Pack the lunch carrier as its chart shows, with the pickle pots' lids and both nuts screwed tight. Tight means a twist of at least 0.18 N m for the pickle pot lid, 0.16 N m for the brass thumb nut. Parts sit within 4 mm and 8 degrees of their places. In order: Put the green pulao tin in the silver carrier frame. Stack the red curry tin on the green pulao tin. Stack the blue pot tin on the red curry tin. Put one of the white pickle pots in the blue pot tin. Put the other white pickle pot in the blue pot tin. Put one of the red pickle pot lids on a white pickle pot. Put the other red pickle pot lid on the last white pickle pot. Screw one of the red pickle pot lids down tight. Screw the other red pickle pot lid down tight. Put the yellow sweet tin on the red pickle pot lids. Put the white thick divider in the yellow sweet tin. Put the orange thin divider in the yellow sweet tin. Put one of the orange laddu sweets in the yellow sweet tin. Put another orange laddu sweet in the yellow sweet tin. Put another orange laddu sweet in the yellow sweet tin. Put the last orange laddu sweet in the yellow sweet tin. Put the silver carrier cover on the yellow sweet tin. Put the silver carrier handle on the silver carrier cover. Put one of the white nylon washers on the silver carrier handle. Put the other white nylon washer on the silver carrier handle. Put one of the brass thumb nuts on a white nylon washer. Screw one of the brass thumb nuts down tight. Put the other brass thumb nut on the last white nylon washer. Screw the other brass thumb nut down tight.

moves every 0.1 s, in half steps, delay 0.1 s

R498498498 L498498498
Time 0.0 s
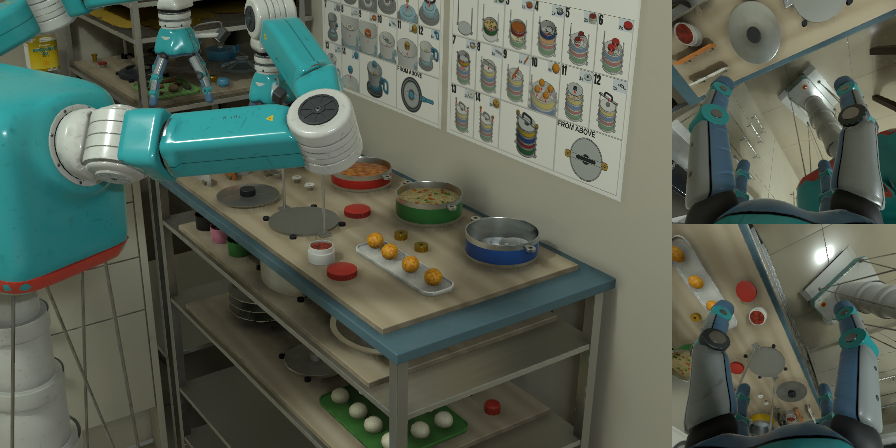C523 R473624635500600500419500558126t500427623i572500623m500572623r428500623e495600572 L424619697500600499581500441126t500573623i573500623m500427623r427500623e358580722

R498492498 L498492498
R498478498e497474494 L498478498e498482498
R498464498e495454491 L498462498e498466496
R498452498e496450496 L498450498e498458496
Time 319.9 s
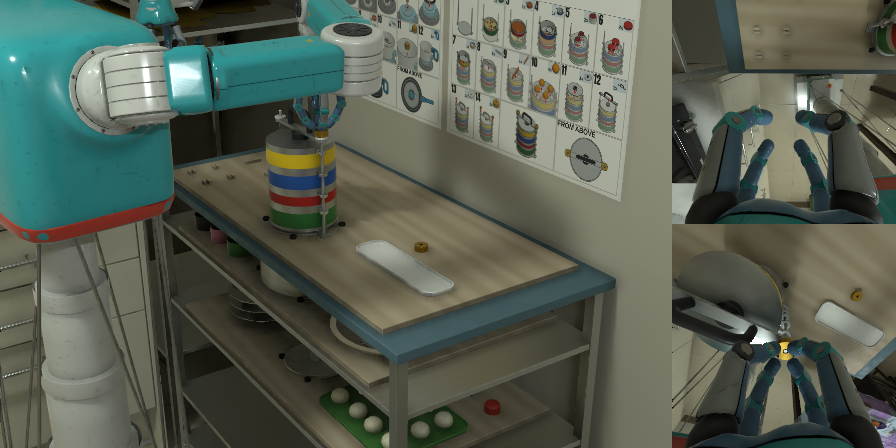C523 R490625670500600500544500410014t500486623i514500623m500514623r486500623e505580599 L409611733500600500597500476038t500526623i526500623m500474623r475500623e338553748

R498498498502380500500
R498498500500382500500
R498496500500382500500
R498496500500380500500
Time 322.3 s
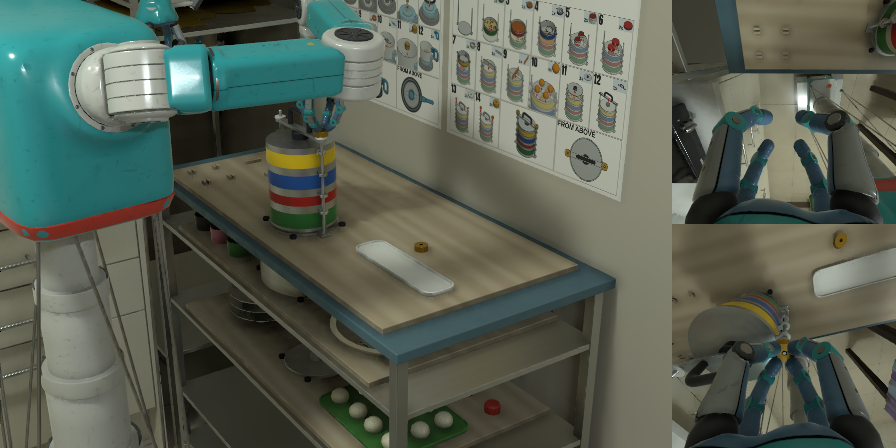C523 R491626670500600500434500425012t500486623i515500623m500512622r488500622e504582599 L409611733500600500597500476038t500526623i526500623m500474623r475500623e338552749

R496510500500622500500r494500502
R496510500500622500500m500506503r494500503
R496508500498622500500m500507503r493500503
R498508500498620500500m500508503
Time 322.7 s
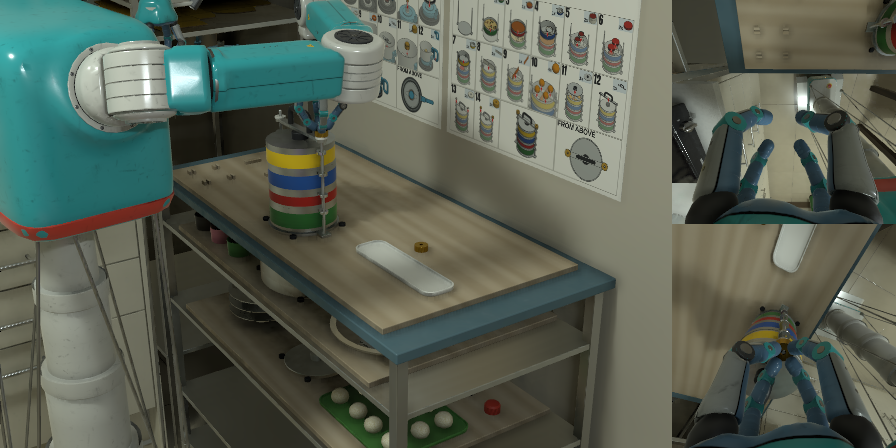C523 R490626670500600500400500505011t500486623i515500623m500511622r488500622e504583599 L409611733500600500597500476038t500526623i526500623m500474623r475500623e338552749

R498508498500620500500
R498508498500622500500m500509504r492500504
R498508498498614502500m500510504
R498510498498572502500r492500504
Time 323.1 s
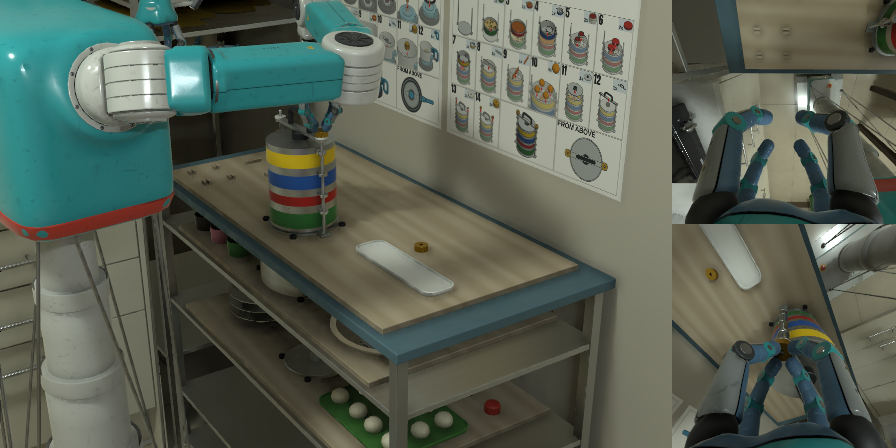C523 R490626670500600501439499579016t500486623i515500623m500515624r487500622e504584599 L409611733500600500597500476038t500526623i526500623m500474623r475500623e338552749

Rt500500501m500503501
Rm500496498r492500504
R498510496498502502500
R498508496t500496500i504500500m500500498r487500504
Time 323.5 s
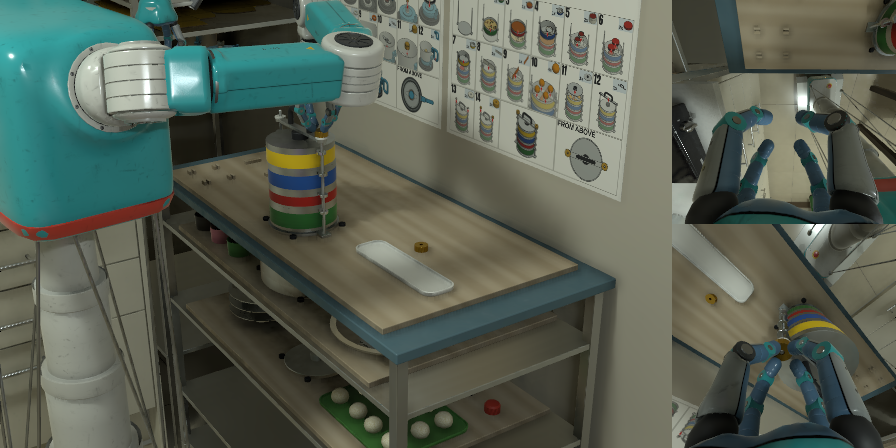C523 R490626670500600501449499586017t500486624i515500623m500517624r487500623e504584599 L409611733500600500597500476038t500526623i526500623m500474623r475500623e338552749

R498502498t500489500i508500500m500507499r480500503
R500494498498494502500t500488499i508500500r479500502
R502494498500456500500t500493499r479500502
R500494498500414500500t500499500r497500499
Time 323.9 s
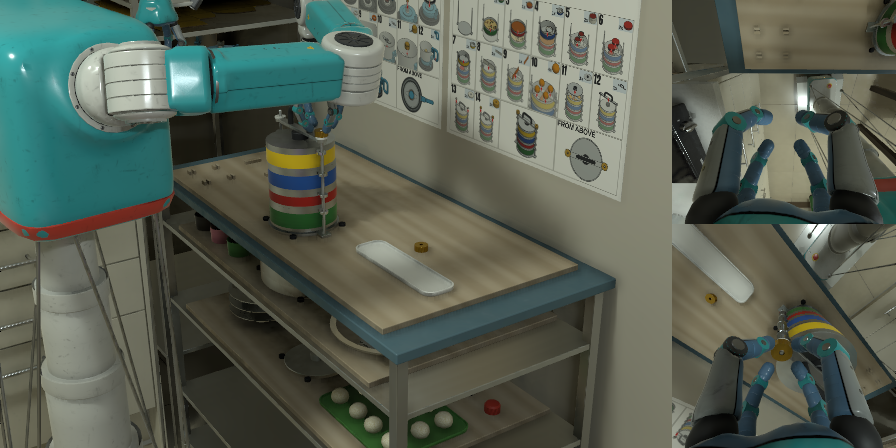C523 R490625670500600500437500578033t500475623i522500623m500522623r469500625e504584599 L409611734500600500597500476038t500526623i526500623m500474623r475500623e338552749

R498496498500394500500m500501500r506500498
R498496500500390500500r509500498
R498496500500392500500r507500499e500502500
R498496500500398500500
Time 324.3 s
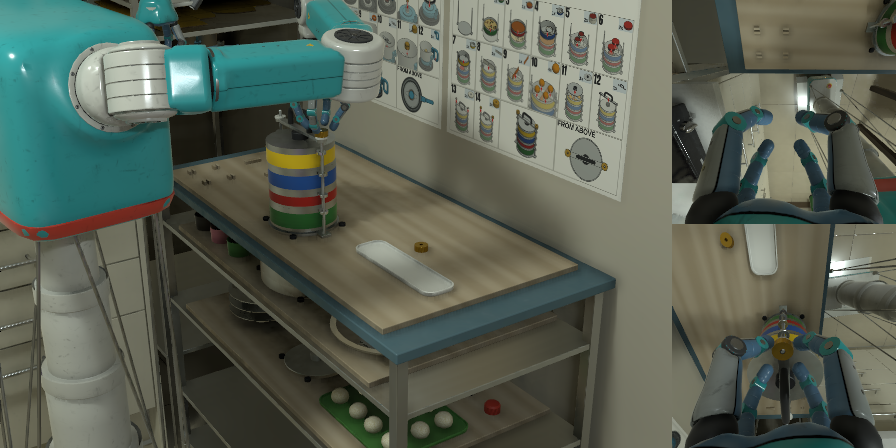C523 R490625670500600500400500507033t500476623i523500623m500523623r475500623e504583599 L409611733500600500597500476038t500526623i526500623m500474623r475500623e338553749

R498504498500436500500
R498510498500478500500
R498514498
R498510500
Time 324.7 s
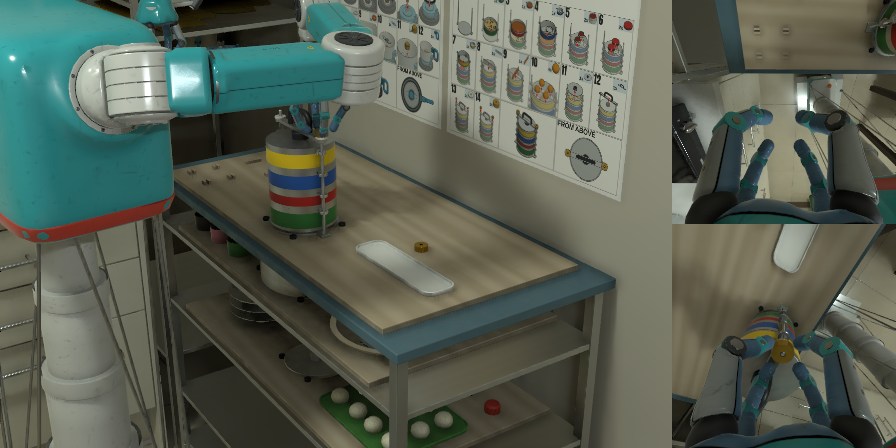C523 R490628669500600500402499478033t500476623i523500623m500523623r476500623e504584599 L409611733500600500597500476038t500526623i526500623m500474623r475500623e338553749

hold
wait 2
Rt500506500i495500500m500495500r505500500
hold
Rt500506500m500495500r505500500
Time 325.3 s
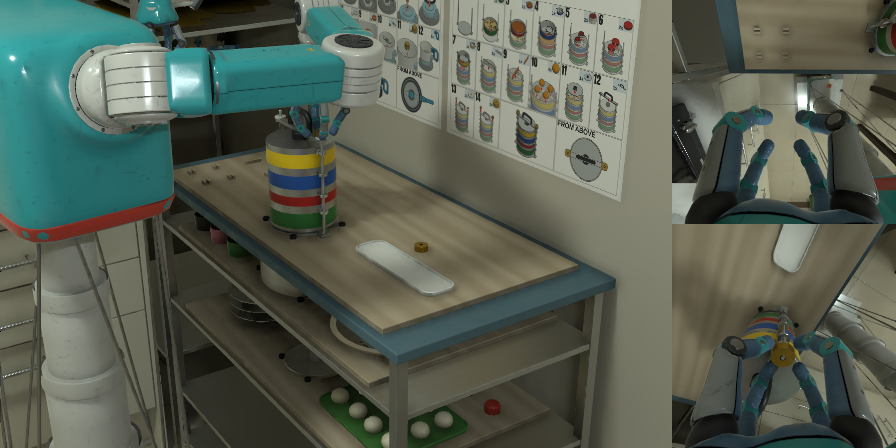C523 R490629670500600500402500479029t500479624i521500623m500522623r478500623e504585599 L409611733500600500597500476038t500526623i526500623m500474623r475500623e338553749

Rt500500499i495500500m500495500r505500500
Rt500500499i495500500m500495500r505500500
Rt500506498i495500498m500495498r505500498
Rt500514495i486500493m500487493r513500493
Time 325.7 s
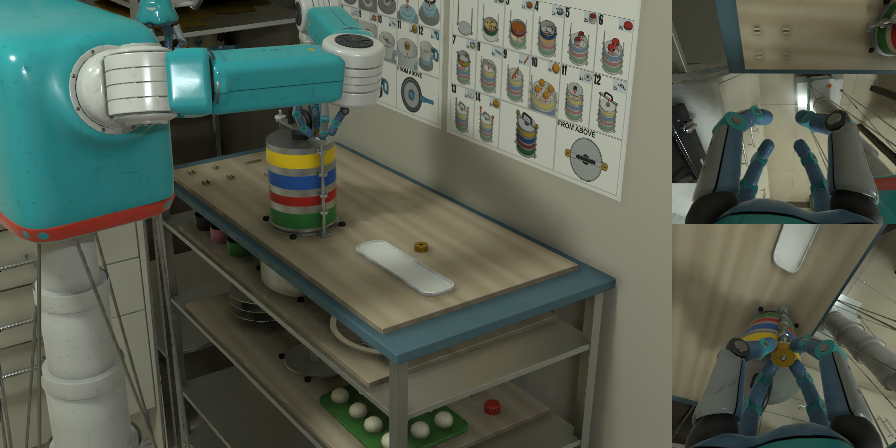C523 R490628670500600500402500479022t500480624i518500624m500516623r483500623e504585599 L409611733500600500597500476038t500526623i526500623m500474623r475500623e338553749

Rt500519491i479500487m500480487r520500487
Ri479500487r520500488
R498496498i479500487
Rm500481489
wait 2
R498496498500540500500
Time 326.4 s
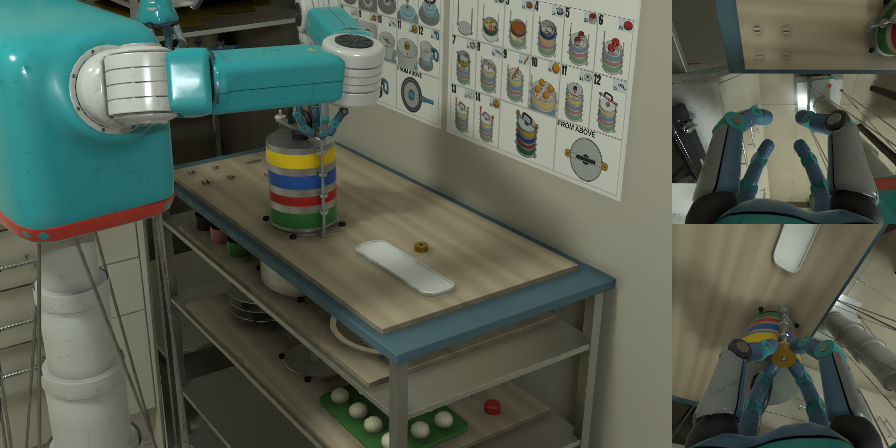C523 R490629670500600500402500479020t500482623i517500622m500515622r485500622e504585599 L409611734500600500597500476038t500526623i526500623m500474623r475500623e338553749

R498496498500580500500
R498494498500584500500t500519490i476500486m500478487r521500488
R496494498500576500500t500521488i474500483m500476484r524500485
R496496498500572500500t500522487i472500482m500474483r526500483
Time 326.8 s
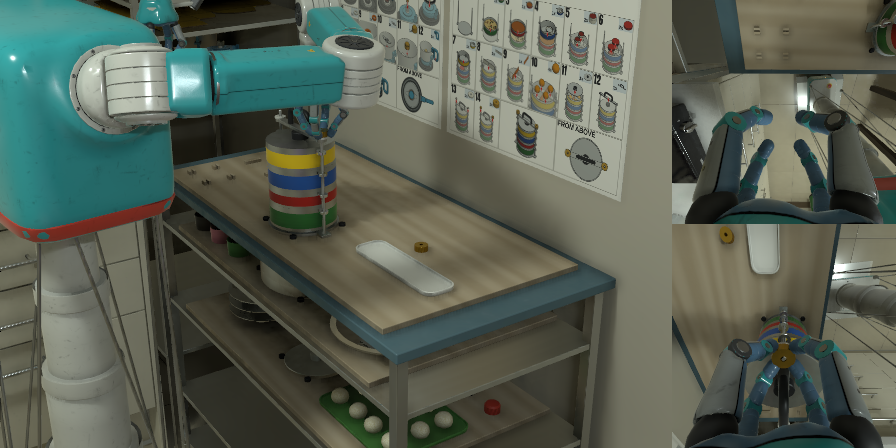C523 R490629670500600500407500536019t500482623i517500622m500515622r484500622e504585599 L409611734500600500597500476038t500526623i526500623m500474623r475500623e338553749

R496496498500568500500
R496494498500542500500
hold
R496494498500504500500
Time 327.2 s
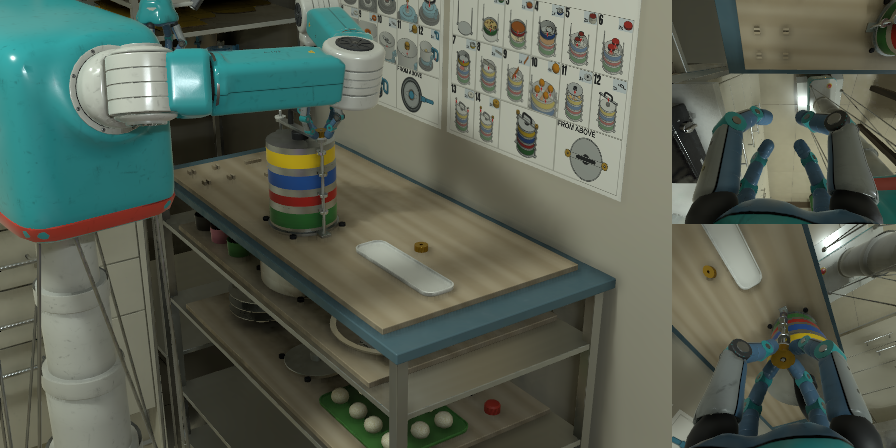C523 R491629670500600500423500563019t500483623i516500622m500515622r484500622e504586599 L409611734500600500597500476038t500526623i526500623m500474623r475500623e338553749

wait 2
Rt500516492i479500488m500480489r521500488
Rt500506498i492500497m500493497r508500497
Rt500499500i501500500m500501500r499500500
Rt500498500i502500500m500502500r498500500
Rt500497499i503500499m500503499r498500499
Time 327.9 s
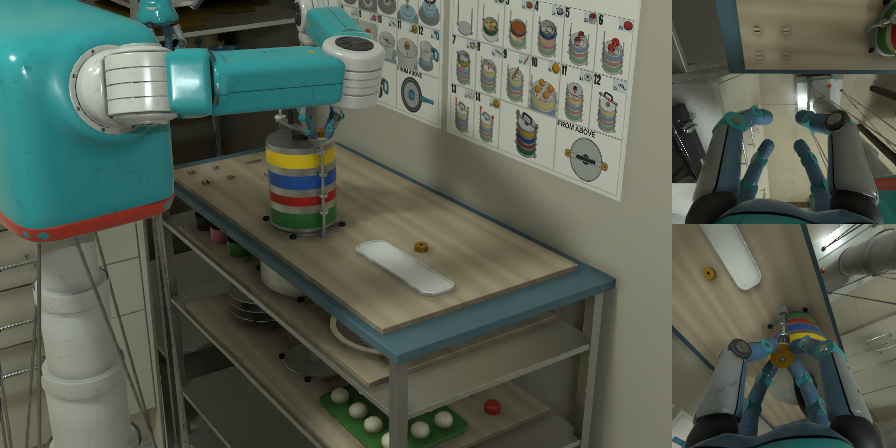C523 R490629670500600500423500564023t500480624i518500623m500517622r481500623e504586599 L409611734500600500597500476038t500526623i526500623m500474623r475500623e338553749

Rt500497499i504500499m500504499r497500499
Rt500494499i506500500m500507500r494500499
Rt500495500i506500501m500507501r493500500
Rt500497500r495500501
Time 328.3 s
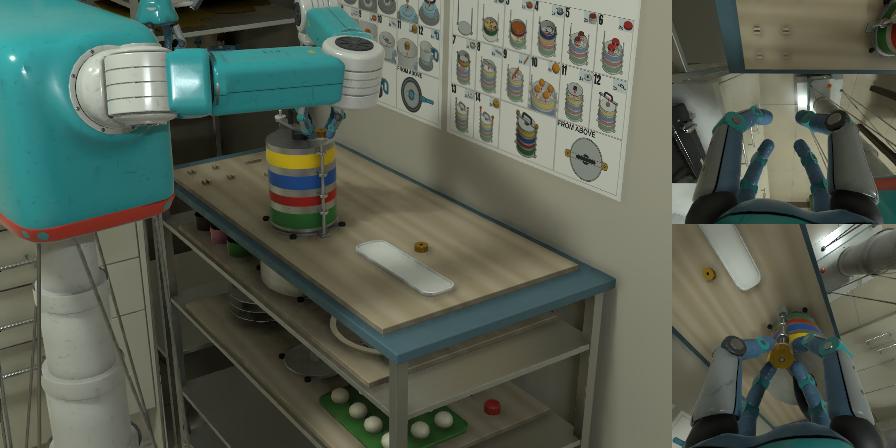C523 R490629670500600500423500564033t500475623i523500622m500522622r477500622e504586599 L409611733500600500597500476038t500526623i526500623m500474623r475500623e338553749

Rm500503501r498500501
Rm500502501
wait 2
R498496500500466500500i501500500
R498496500500432500500
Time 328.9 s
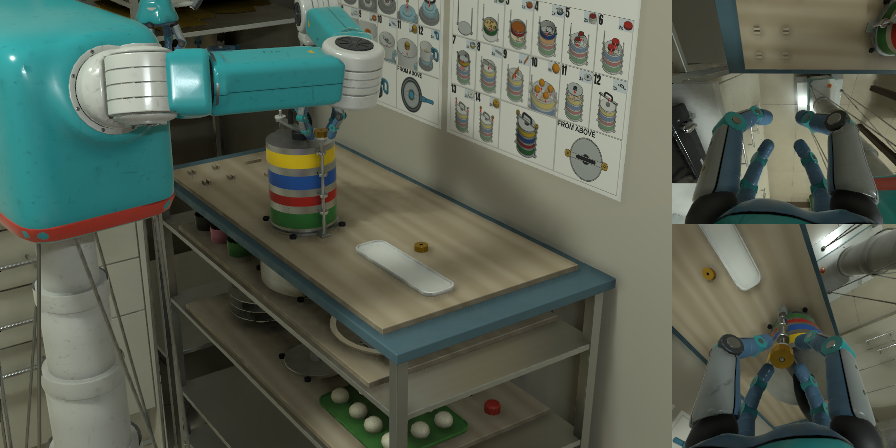C523 R490629670500600500421500561037t500474623i525500623m500525623r474500623e504585599 L409611733500600500597500476038t500526623i526500623m500474623r475500623e338553749

R498496498502422500500
R500498498502422500500
R500498498500422500500
R500496498500426500500
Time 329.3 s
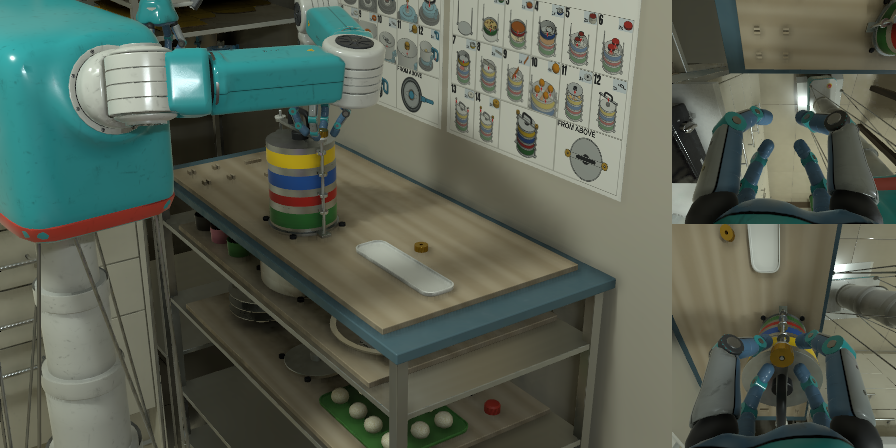C523 R490629670500600500400500507037t500474623i526500623m500525623r474500623e504585598 L409611733500600500597500476038t500526623i526500623m500474623r475500623e338553749

R498496500500454500500
hold
hold
hold
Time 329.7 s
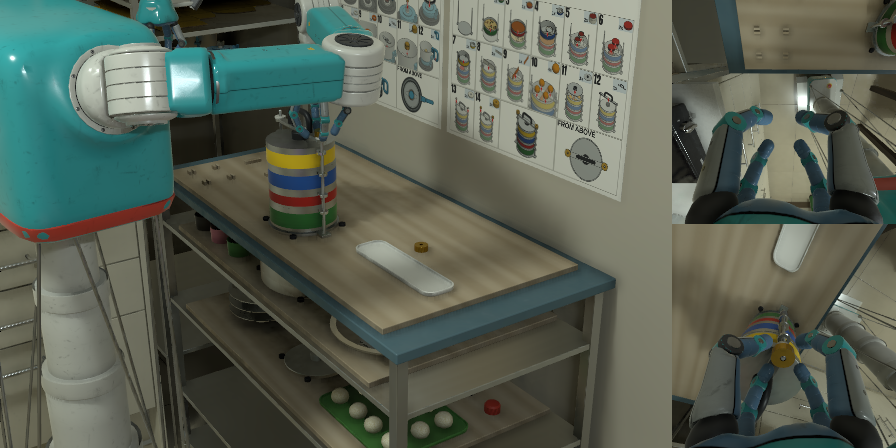C523 R490629670499600500402499479037t500474623i526500623m500525623r474500623e504584598 L409611733500600500597500476038t500526623i526500623m500474623r475500623e338553749

Rt500507500i492500500m500492500r508500500
Rt500511500i489500500m500488500r512500500
Rt500511500i489500500m500489500
Rt500504498i493500497m500492497r508500497
R498496498t500510494i485500491m500485491r515500491
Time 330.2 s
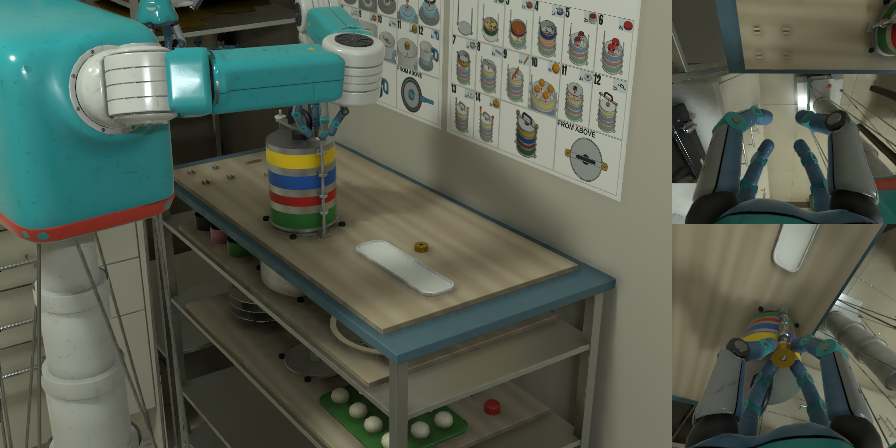C523 R490629670500600500402500479022t500481624i518500624m500517624r483500624e504584598 L409611733500600500597500476038t500526623i526500623m500474623r475500623e338553749

Rt500517488i475500483m500476482r524500483
Rt500519489i474500483m500475483r525500483
Ri475500484m500477484r524500484
Rt500517490r523500485
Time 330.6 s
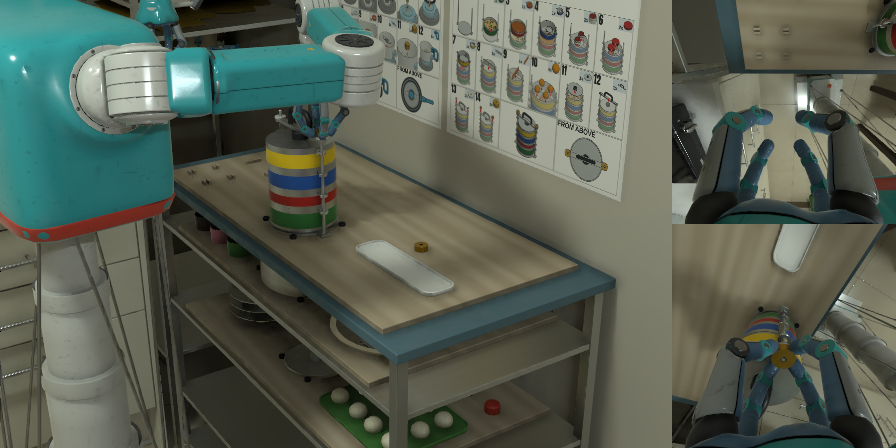C523 R490629670499600500402499479019t500482622i517500622m500515622r485500622e504585598 L409611734500600500597500476038t500526623i526500623m500474623r475500623e338553749

hold
Rm500477485
R498492498500520500500
R498492498500560500500
R498492498500582500500
R496492498500580500500e498510502
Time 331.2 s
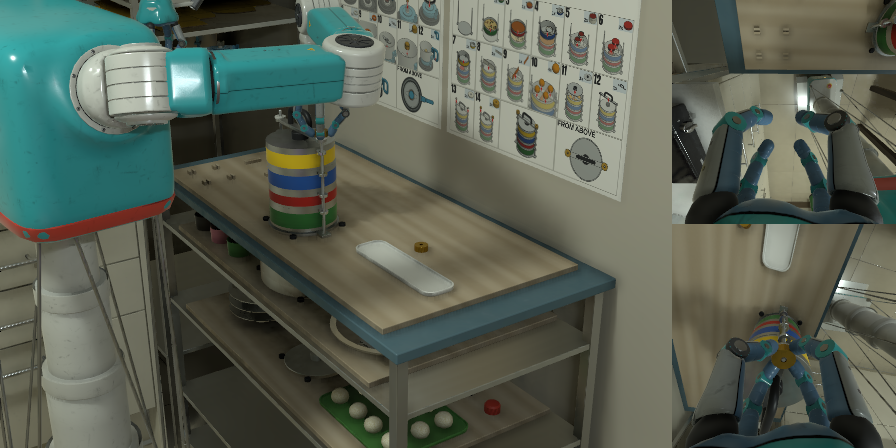C523 R490629670499600500401499515019t500482622i517500622m500514621r484500622e504585598 L409611734500600500597500476038t500526623i526500623m500474623r475500623e338553749

R498494498500574498500
R500494496500574498500i477499485m500481488r523499485
R500494496500560500500
R500494498500530500500t500519489i478499486m500480487r525499484
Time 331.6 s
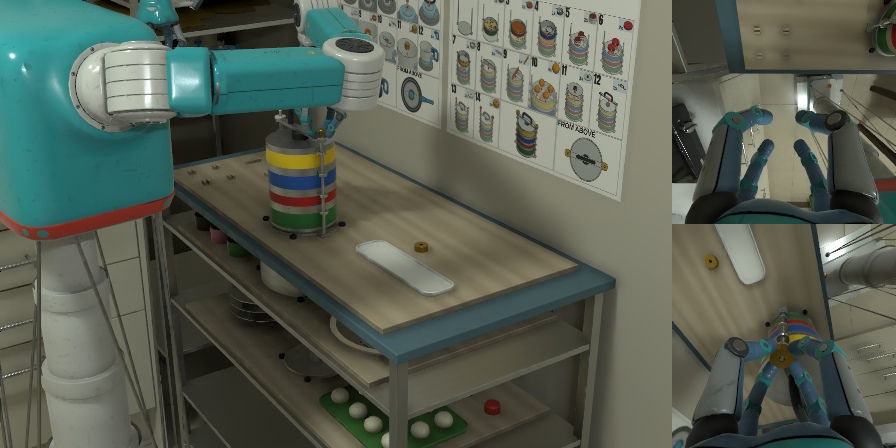C523 R490629670500600500421500561019t500482622i516500621m500514621r483500622e504586599 L409611733500600500597500476038t500526623i526500623m500474623r475500623e338552749

Ri478499486m500479487r525499484
Ri478498486r525498484
Ri478498486r525498484
Rt500510496i488499494m500489495r514499493
Rt500499500i499500500m500499500r501500500
Rt500498500i501500500m500501500r499500500
Rt500498500i502500500m500503500r497500500
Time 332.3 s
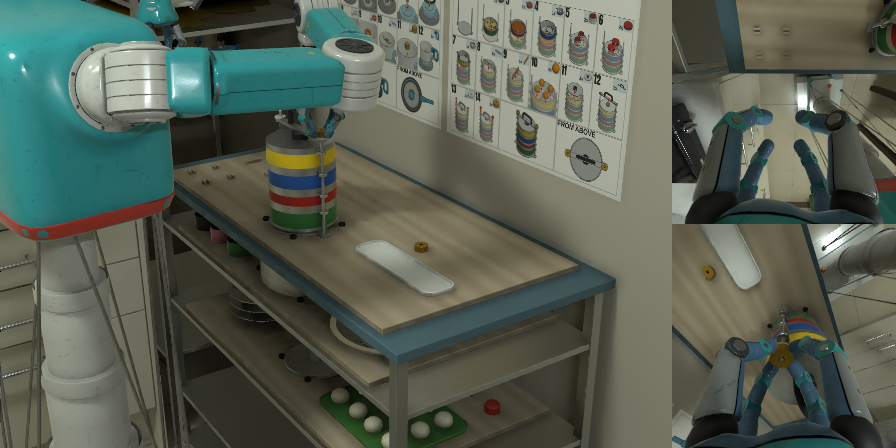C523 R490629670500600500423500564021t500480622i517500622m500515622r482500622e504586599 L409611734500600500597500476038t500526623i526500623m500474623r475500623e338552749

Rt500497499i503500499m500503499r497500499
Rt500497500
Rt500499500i502500500m500502500r498500500
Ri502500500m500502500r498500500
